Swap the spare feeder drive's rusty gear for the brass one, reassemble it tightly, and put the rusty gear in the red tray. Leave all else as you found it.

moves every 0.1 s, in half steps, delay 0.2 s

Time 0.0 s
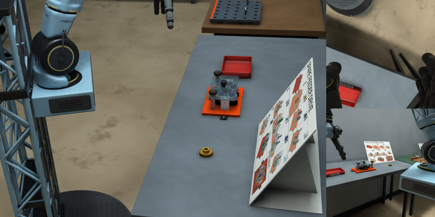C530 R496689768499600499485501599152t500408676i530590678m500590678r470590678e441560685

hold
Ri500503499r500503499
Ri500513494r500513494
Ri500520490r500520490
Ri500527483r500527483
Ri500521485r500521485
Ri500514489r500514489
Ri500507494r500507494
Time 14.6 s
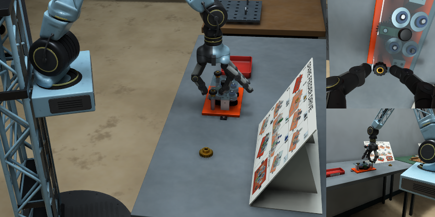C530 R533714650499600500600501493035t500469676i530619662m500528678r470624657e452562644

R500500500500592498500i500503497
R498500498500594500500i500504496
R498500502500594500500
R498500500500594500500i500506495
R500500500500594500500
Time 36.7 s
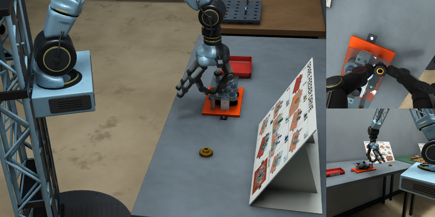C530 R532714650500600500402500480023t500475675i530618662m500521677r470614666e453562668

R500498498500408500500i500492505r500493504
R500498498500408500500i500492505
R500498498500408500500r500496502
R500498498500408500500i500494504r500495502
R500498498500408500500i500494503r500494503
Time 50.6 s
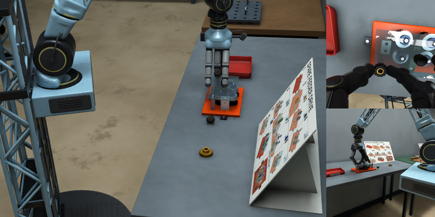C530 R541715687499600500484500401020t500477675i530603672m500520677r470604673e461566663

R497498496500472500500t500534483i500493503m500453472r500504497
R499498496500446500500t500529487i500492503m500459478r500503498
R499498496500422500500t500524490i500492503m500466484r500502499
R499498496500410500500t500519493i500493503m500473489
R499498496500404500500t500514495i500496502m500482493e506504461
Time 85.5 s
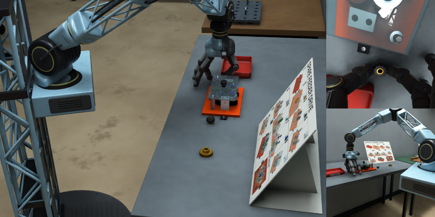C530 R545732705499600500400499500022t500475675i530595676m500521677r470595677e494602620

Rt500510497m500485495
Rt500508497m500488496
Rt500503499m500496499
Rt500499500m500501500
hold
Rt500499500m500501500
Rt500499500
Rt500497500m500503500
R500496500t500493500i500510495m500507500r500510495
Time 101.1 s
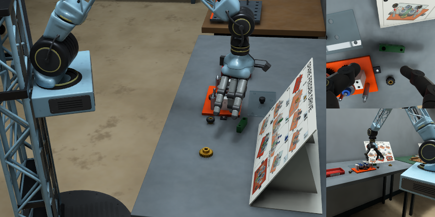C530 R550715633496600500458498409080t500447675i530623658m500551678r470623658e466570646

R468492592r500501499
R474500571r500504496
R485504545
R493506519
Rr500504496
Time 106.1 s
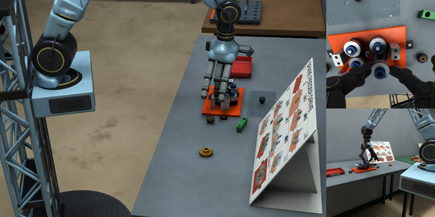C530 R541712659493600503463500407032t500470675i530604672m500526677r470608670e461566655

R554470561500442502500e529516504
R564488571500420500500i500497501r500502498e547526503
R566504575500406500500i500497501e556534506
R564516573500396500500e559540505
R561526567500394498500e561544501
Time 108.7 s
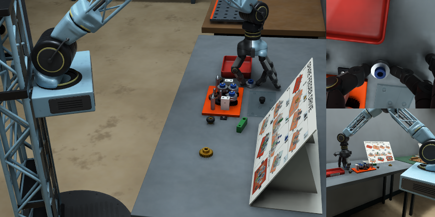C530 R574732696499600493599501488037t500468675i530596676m500529677r470601674e493593658

R491444495500482500500t500500501i500515489m500501500r500511492
R482428489502462500500t500502500i500511491m500499500
R470430478504440501500i500508493r500505496
R463446469507424503500r500505496e459466429
R460462466507416503500r500505496e466476422
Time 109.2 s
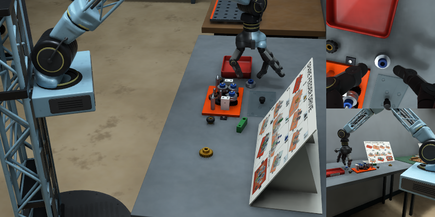C530 R572722695500600494600500502050t500462676i530620661m500536678r470617664e488587655

R458472466507414505500r500505495
R457480468507414507500
R454486467505416507500
R454490463505416507500
R448494462503418508500
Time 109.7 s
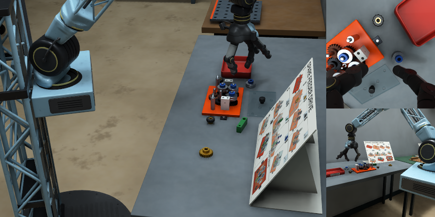C530 R561711687500600500571500570049t500463676i530624657m500535678r470623658e478580637

R441500457502424510500e476502439
R445506460501442508500e478502449
R459510470501468506500e485500468
R477510483e494500485
R491506495498498502500
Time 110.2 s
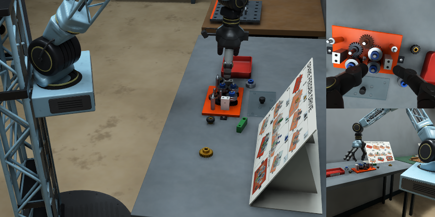C530 R547710677494600501509500600049t500463676i530624657m500535678r470624657e471579622

hold
hold
hold
R498512500t500503500m500496500
R498524500t500502500m500496499
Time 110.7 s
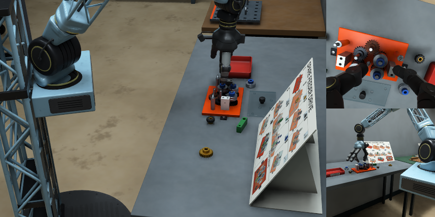C530 R544711675492600500503501600049t500463676i530624657m500535678r470624657e470579620

R498536500t500508498i500496503m500488497r500496503
R498542500t500502500i500501500m500498500r500501500
R498540500t500504499i500500501m500495499r500500501
R498534500t500500501i500502499m500504501r500502499
R500524500m500503501
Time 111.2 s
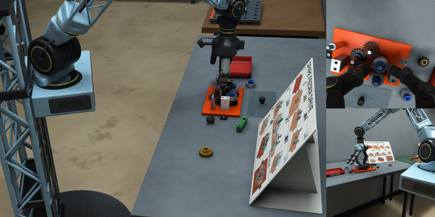C530 R544717675492600500503501600037t500467675i530622658m500527677r470623658e473581620

R500516500t500499501
R498512500m500505502
Rm500505502
R496504501500498500500
Rm500505501
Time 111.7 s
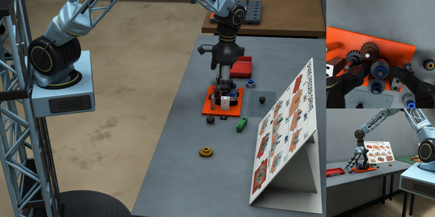C530 R544724675492600500504500600037t500467676i530625657m500528677r470625657e476584620

hold
Rt500501500m500500501
Rt500505500m500495500
hold
Rt500501500m500498499
Rt500506498i500498501m500489496r500498502
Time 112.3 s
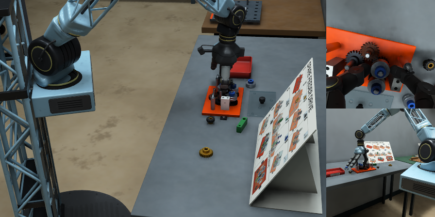C530 R544724675492600501504499600037t500468676i530625657m500529679r470625657e476584619

Rt500513496i500495505m500479493r500494505
R496502501t500517494i500493506m500474490r500491507
R496492501i500492506m500475491r500492506
R496478501t500517494i500492506m500475491r500492506
R498464500i500492506r500492505
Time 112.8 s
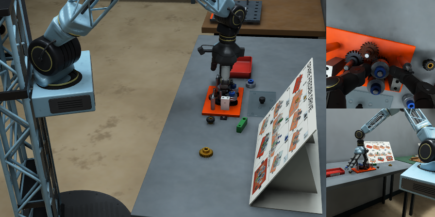C530 R544724675492600501505499600032t500470676i530620661m500526677r470619662e476584619

R498458500i500492505r500492505
R498454500i500492505r500492505e477482497
R496454501t500512497i500492505m500482495r500492505e475482498
R480474499t500507498i500492505m500489497r500492505e476482500
R460500502t500508498i500493504m500487496r500492504
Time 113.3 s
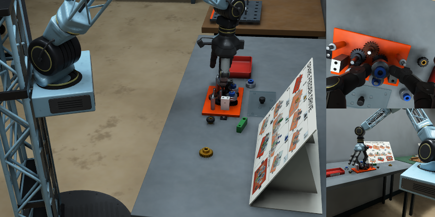C530 R544715675492600500503500600032t500471675i530607670m500526677r470607670e472580620

R435526500t500510497i500496502m500484495r500495502
R417542501t500512497m500481494r500497501
R413556503t500513496i500499500m500479493r500497501
R421560502t500515495i500499500m500476491
R443558501t500517494i500498501m500474490e508506501
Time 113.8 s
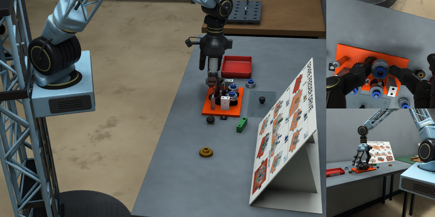C530 R533716675492600500503500600033t500470675i530599675m500527678r470597675e465575621

R464550502i500497501
R484536500
R496522501t500516495
R500508500
hold
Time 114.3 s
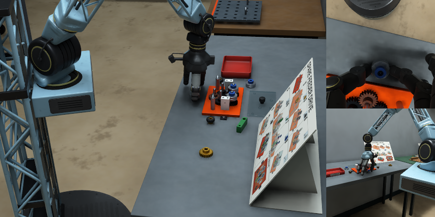C530 R518731675492600500503500600032t500471675i530595676m500526678r470595676e467576622

hold
R500504500t500512497i500502499m500480493r500502499
Rt500495505i500509495m500498502r500510495
Rt500466508i500517491m500531507r500517491
Rt500446503i500522487m500547504r500521487
Rt500443499i500519487m500553501r500516489
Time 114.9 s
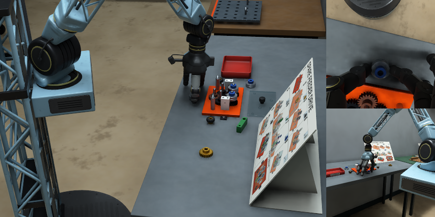C530 R517732675492600500503500600034t500470677i530600674m500528679r470600673e468576623

Rt500459493i500513490m500539498r500514489
Rt500481495m500532494
Rt500491496i500504497m500523491
Rt500493497m500520492
Rm500498500
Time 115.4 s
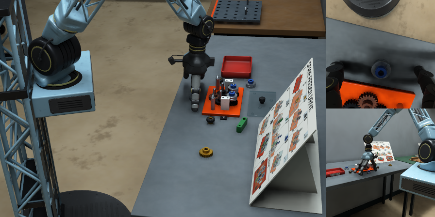C530 R518732675492600501503499600149t500411678i530624658m500584680r470623658e467576622

Rt500498499m500489504
Rt500495496
Rt500504502m500489504
Rt500516507m500501499
Rt500516507m500500499
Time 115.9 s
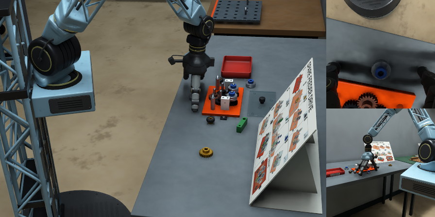C530 R517733675492600500503500600152t500406674i530623659m500586679r470624657e468576622

Rt500517506
Rt500517506m500499500
Rt500517505
Rt500517505
hold
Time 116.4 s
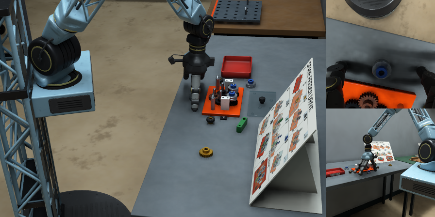C530 R517732675492600499503501600143t500419681i530623659m500585679r470624657e468576623

hold
R500500502t500488493m500498499
R500492502t500491493m500495499
R500480500t500494493m500492499
R502466498504502497500t500503497m500491500
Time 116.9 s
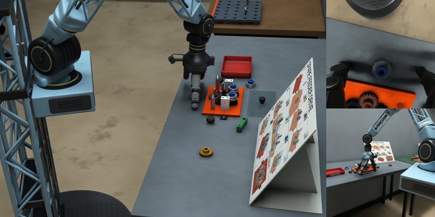C530 R518732675492600498503502600137t500423682i530623659m500584679r470624657e468576624

R510458497500506490500t500508499m500490500
R519456493499510482500t500510499m500490500
R529456490498514472500t500509499m500489500
R538458486496518464500t500507499m500489500
R542462485495518464500t500506500m500489500
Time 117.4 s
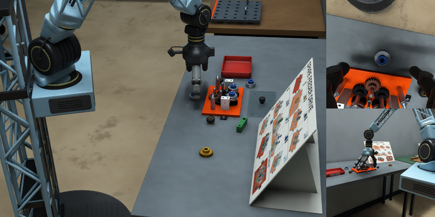C530 R521722674502600500509500600119t500426676i530623659m500568678r470624657e458569625

R544466485496514472500t500507500m500489500
R542474485498508484500t500508500m500488500
R538482486t500509500m500488497
R527494490t500510500m500488492e512506488
R515502494t500510500m500489487e511506490
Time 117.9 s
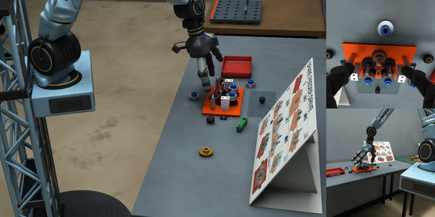C530 R533713670524597495521500598091t500436676i530623659m500551678r470624657e446561637

Rt500509500m500490486e506504497
Rt500509499m500491490
Rt500510495m500491495
Rt500511490m500491499
Rt500511486m500495500
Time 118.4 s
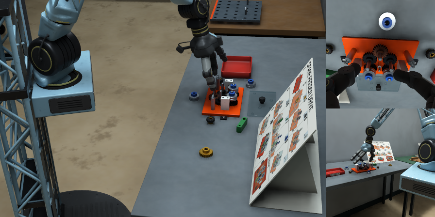C530 R535713669524597495521500598060t500449675i530623659m500533661r470624657e448562635

Rt500510487m500496500
Rt500510491
Rt500508496
Rt500506499
Rt500505501
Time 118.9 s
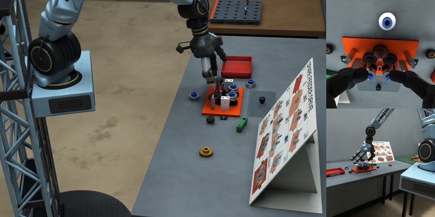C530 R535713669524597495521500598034t500467658i530623659m500525660r470624657e448562635

Rt500499500i500501499m500497499r500499501
Rt500502500i500502498m500497500r500501500
R500504500t500504500i500502498
R500508500t500505500
R500510500t500501500m500499500
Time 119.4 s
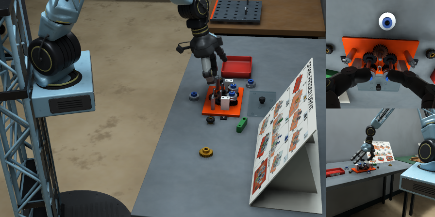C530 R535713669524597495521500598028t500471658i530622659m500522660r470625657e448562635

R500508500t500503498i500500499m500492497r500496503
R500508500t500501500i500502498m500499500r500499500
R500510500t500502499m500498499r500499500
R500510500t500501501m500504502r500502498
R500510500i500505496m500503501
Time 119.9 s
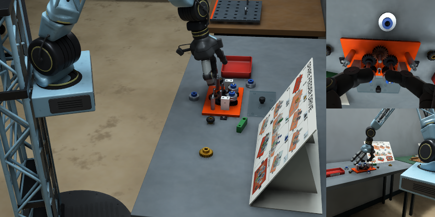C530 R535716669524597495521500598019t500475657i530620661m500518659r470623658e450563635

R500510500r500501500
R500514500m500501500r500501500
R500528500
R498540500
R498548500
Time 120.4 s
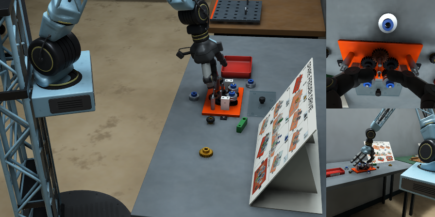C530 R535719669524597495521500598022t500476658i530625657m500521660r470625656e453564636

R500542500
R500532500e527514506
R500520500e517508503
Re507504503
R498502500
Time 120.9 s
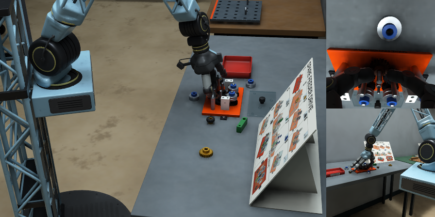C530 R535730669524597495521500598022t500476658i530625657m500521660r470625657e461568638

hold
hold
Rt500503500m500497500
Rt500505500m500495500
Rt500505500m500495500
Rt500499500m500495500
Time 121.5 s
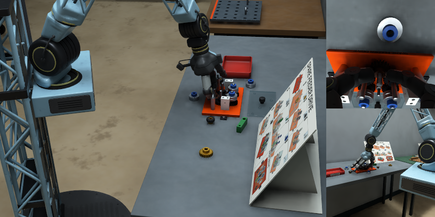C530 R535730669524597495521500598019t500477658i530625657m500520660r470625657e462568638

Rt500502498i500499501m500495497
Ri500497502r500498502
R500498500t500504498i500497503m500496498r500497502
Ri500496503m500495498r500497503
R500496500t500504498i500495504r500498502
Rt500505498i500498502m500493497r500495504
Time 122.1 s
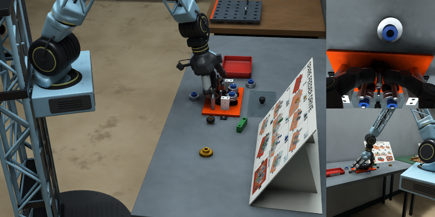C530 R535730669524597495521500598014t500479658i530623659m500517660r470622659e462568638

R500496500i500501499m500492496r500497503
R500496500t500506497m500491496r500497502
R500494500t500507497i500500499m500490495r500496503
R500492500i500501499r500495503
R500488500t500508496i500501499m500489494r500494504
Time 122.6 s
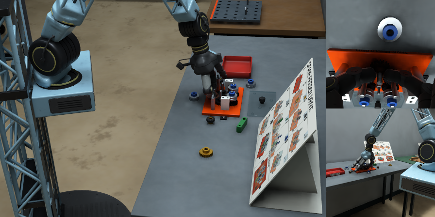C530 R535729669524597495521500598014t500479658i530615665m500517660r470617663e461568638

R500482500m500488494r500494504
R500470500t500509495i500502498m500487493r500493504
R502456500
R502446500t500510495i500503498m500485492r500495503
R500444498498498500500r500498501
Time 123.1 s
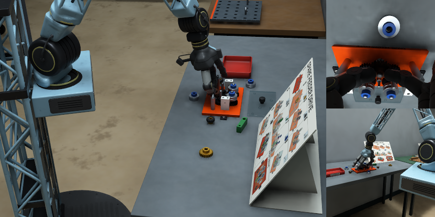C530 R535725669524597495521500598014t500479658i530611668m500517660r470609668e458566637

R492454485498492500500m500484491r500500501
R483466468500486500500t500511494m500483491r500499501
R475482453502474500500i500499500m500482490r500498501
R472492450500464500500t500512493i500499500e455490471
R470498450500460500500m500481489e460492474
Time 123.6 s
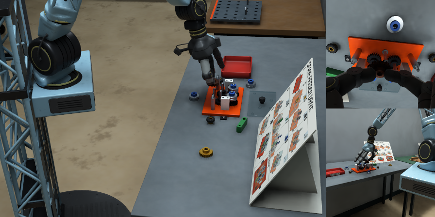C530 R533712665525597496513501599014t500480659i530613667m500517660r470605671e446561634

R470502448500460500500t500513493i500497502r500502499e463494471
R466506438500462500500t500513492i500495503m500480488r500503499e466498465
R464510435500464502500t500514492m500479488r500503498e467502458
R459518429500474502500t500514491i500498501m500479487r500502499e471504458
R456526422t500515491m500478487e474506460
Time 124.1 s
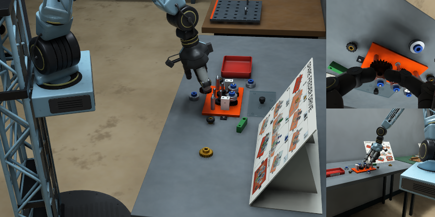C530 R524713650525597505477500597014t500480659i530608669m500517660r470606671e435559626

R456538424e486510462
R459548433t500516490m500477485e500514464
R471548456
R486536478i500499501m500475485r500499501
R495520495
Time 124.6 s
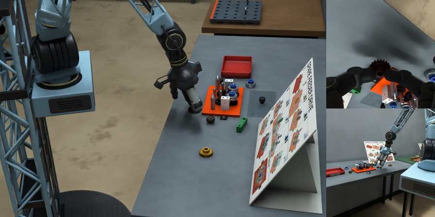C530 R513723632523597508469499595013t500480659i530607670m500517660r470608670e430561615

Rt500517489i500498501m500474484r500498501
Rt500518489m500474483r500499500
Rt500518488i500498501m500473482
Ri500505497r500505497
Ri500519486r500518487
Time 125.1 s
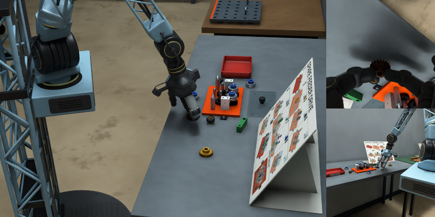C530 R512726630524597508469500595013t500480659i530605671m500516661r470606671e433563613

Ri500520485r500519485
hold
hold
hold
Ri500501499
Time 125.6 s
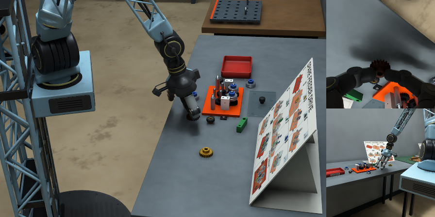C530 R512726630523597508469500595013t500480659i530625657m500516661r470625656e433563613

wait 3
R500512500498500498500
R500522498
R498526500498500498500
R498524498498500498500
R498518500
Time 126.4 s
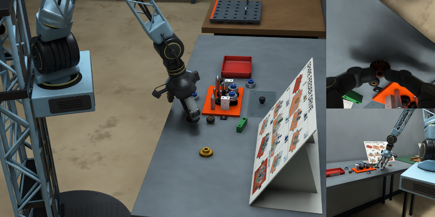C530 R512729630524597507469501595013t500480659i530626655m500516661r470626655e436563614

R500514502
hold
R500502500
hold
hold
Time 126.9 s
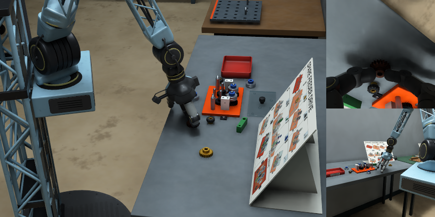C530 R512733630525597506469502595013t500480659i530626655m500517660r470626655e441564617

Rt500509494m500485492
Rt500501500m500499500
Rt500499500m500501500
Rt500499500
Rt500498500m500501500
Rt500498500m500502500
R500498500t500494500m500506500
R500492500t500496500i500499501r500499501
R500478500m500503500
